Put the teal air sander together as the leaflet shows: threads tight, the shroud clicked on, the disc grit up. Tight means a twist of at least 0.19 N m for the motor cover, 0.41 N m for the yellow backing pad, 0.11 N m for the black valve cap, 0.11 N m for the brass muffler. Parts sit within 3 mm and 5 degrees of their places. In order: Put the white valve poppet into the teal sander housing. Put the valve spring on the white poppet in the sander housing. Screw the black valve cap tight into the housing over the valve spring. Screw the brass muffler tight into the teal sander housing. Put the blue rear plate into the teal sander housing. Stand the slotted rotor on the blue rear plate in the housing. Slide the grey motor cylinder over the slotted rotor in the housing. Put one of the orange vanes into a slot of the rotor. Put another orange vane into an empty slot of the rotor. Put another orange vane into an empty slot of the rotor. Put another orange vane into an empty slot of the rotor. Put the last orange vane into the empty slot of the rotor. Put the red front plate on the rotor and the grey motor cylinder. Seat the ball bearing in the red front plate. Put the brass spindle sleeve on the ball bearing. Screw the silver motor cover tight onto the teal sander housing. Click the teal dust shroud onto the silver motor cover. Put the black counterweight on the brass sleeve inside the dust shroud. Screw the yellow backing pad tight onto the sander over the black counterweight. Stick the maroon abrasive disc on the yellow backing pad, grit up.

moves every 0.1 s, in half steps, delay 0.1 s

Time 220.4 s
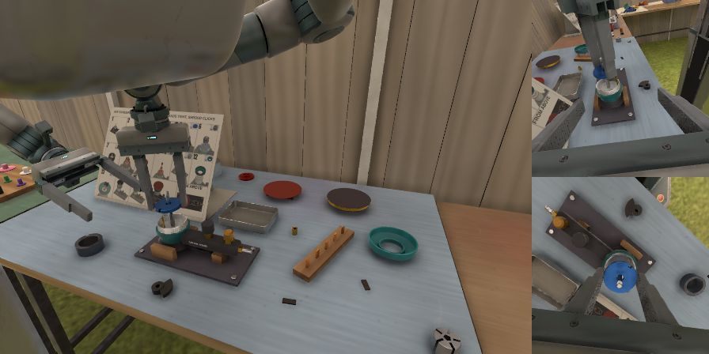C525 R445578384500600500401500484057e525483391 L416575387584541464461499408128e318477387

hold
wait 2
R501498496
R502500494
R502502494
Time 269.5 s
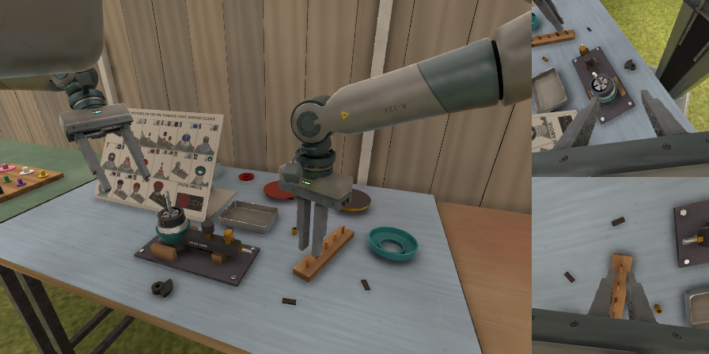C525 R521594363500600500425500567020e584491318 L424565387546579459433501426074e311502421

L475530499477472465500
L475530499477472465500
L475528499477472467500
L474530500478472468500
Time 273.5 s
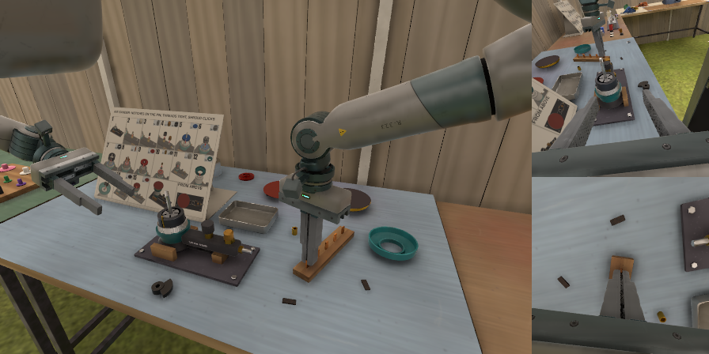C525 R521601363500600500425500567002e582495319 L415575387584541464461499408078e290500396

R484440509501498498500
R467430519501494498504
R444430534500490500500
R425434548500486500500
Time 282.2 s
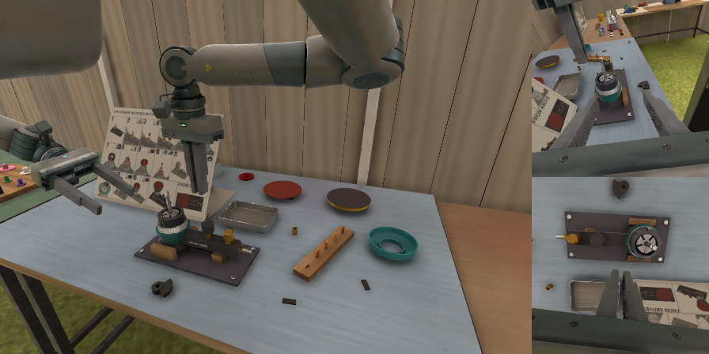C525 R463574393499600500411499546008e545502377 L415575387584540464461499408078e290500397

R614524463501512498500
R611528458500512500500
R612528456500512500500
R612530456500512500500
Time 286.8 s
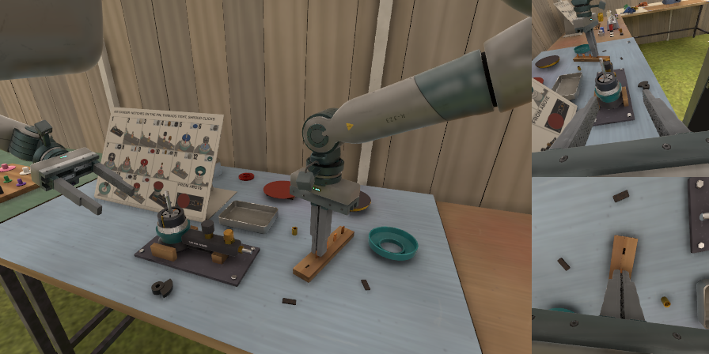C525 R527601370500600500425500566002e583493321 L415575387584541464461499408078e290500397

R480440507502490501500
R455434515500480500500
R429440526500466500500
R411448535500458500500e476504592
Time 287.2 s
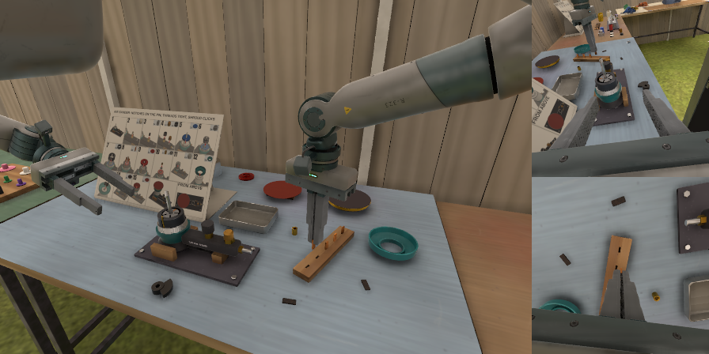C525 R524592372500600500422500562002e584490321 L416575387584541464461499408078e290500397

R401456538500452500500
R396460540500450500500
R394462540500448500500
R393462541500448500500
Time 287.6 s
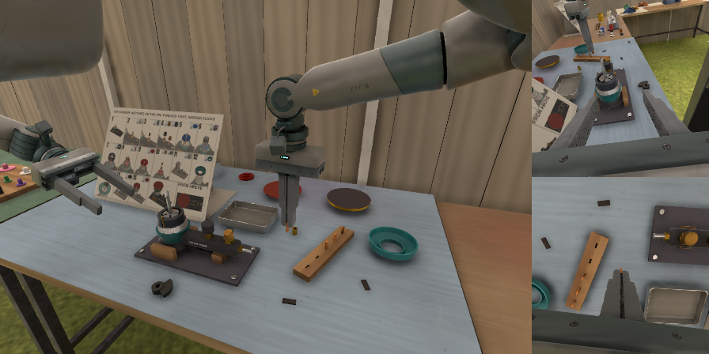C525 R509586378500600500409500541002e580491335 L415575387584541464461499408078e290500397

R393460541500448500500
R393460541500448500500
R393460541500448500500
R392462539500448500500
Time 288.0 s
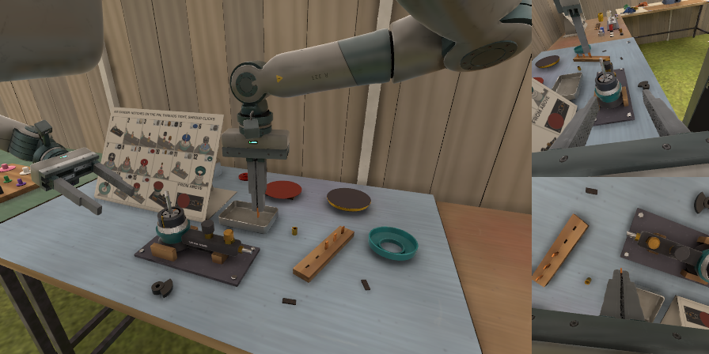C525 R493580384500600500401500515002e571493353 L415575387584541464461499408078e290500397

R393466537500448500500
R393470535500448500500
R393480531500448500500
R396486528502448501500
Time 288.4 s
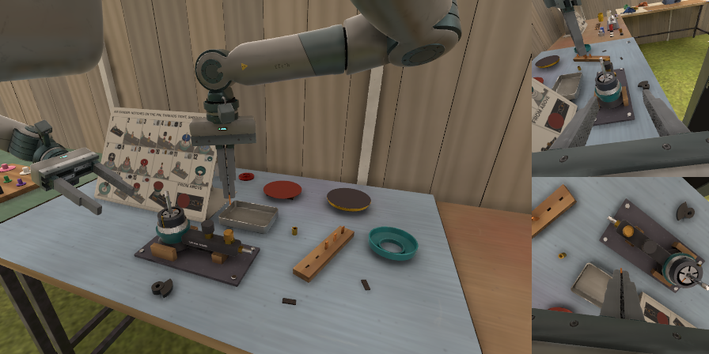C525 R476575391500600500401500487002e559492370 L415575387584541464461499408078e290500397

R395492525502448501500
R396494523502448501500
R394496523500448500500
R396496519500448500500
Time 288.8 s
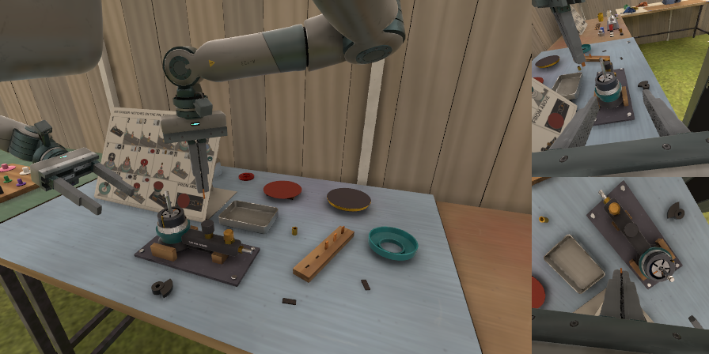C525 R460574395500600500408500461002e545492383 L415575387584540464461499408078e290500397

R401500506500448500500
R408502487502448501500
R424508463502450501500
R441512449502454501500
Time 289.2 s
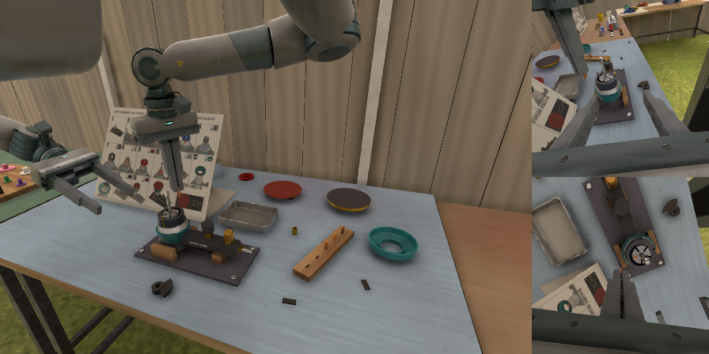C525 R445574396501600500422501437002e530491393 L415575387584540464461499408078e290500397

R472516446499466502500
R500516452
R513512467
hold
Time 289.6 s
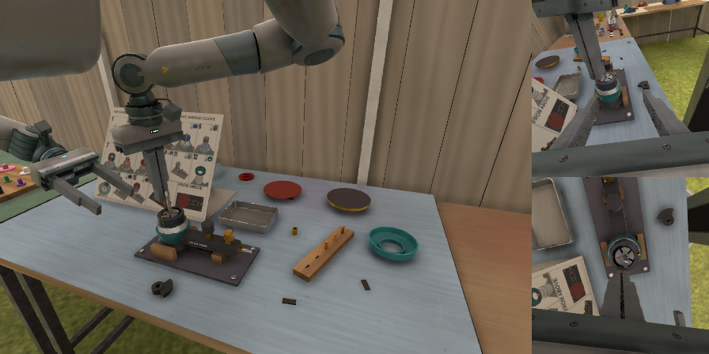C525 R440577389500600500434500424002e523493395 L415575387584540464461499408078e290500397

hold
hold
hold
hold
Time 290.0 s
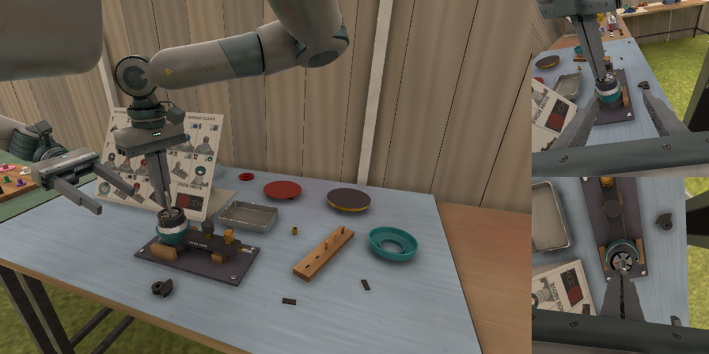C525 R441577387500600500435500424002e525493394 L415575387584540464461499408078e290500397

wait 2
R503500497
R503500497501500498500
hold
R501498496
hold
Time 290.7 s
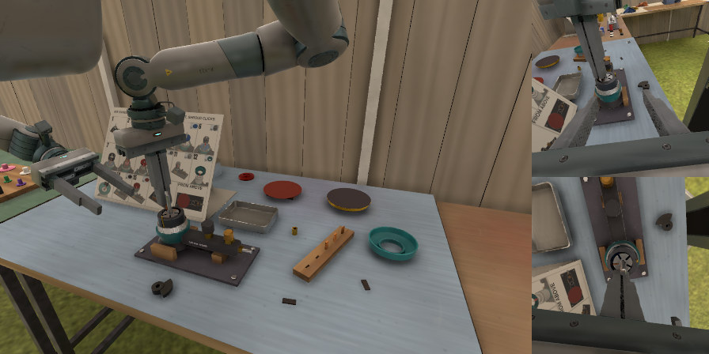C525 R442577387500600500435500424002e524493394 L415575387584540464461499408078e290500397

hold
hold
R500498496
hold
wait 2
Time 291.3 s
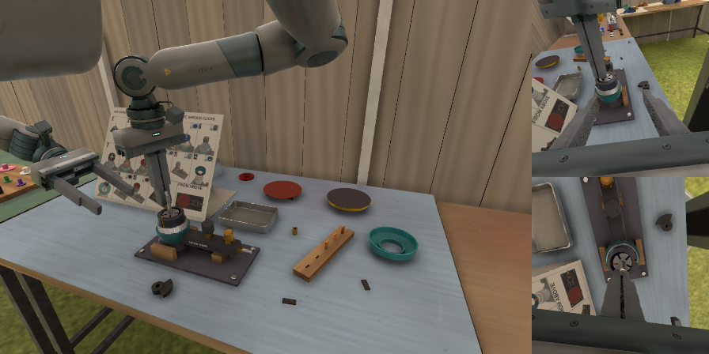C525 R441577387501600500435501424002e524493395 L415575387584540464461499408078e290500397

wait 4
R501500496
R501502498
R501504498
R501504498
hold
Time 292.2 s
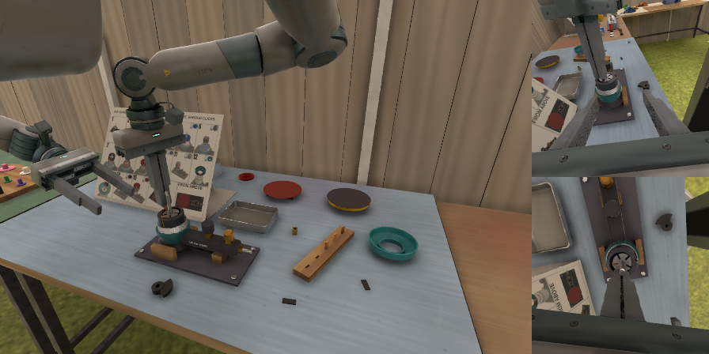C525 R441578387501600500435501424002e524493395 L415575387584540464461499408078e290500397

R501502496
R501504496
R501504498
R501504498
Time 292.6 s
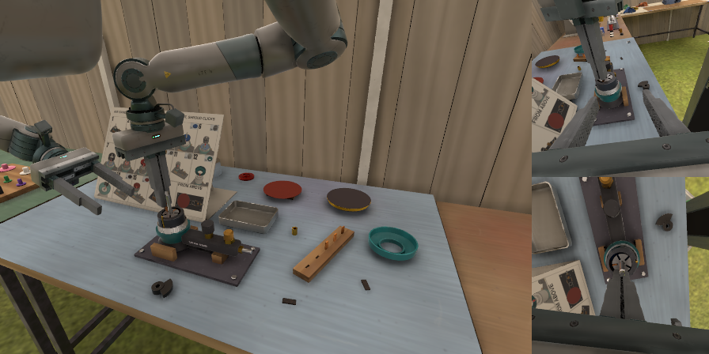C525 R441579387501600500435501424002e524494394 L415575387584540464461499408078e290500397

R501504498
hold
R501504496
R501504496
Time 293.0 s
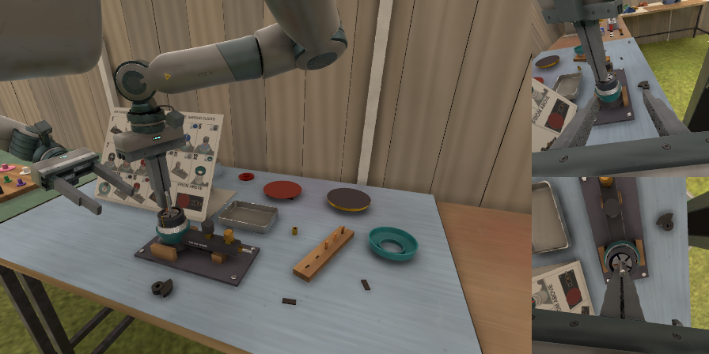C525 R441579387501600500435501424002e524494394 L415575387584540464461499408078e290500397

R501504496
R501504498
R501504498
R499504497
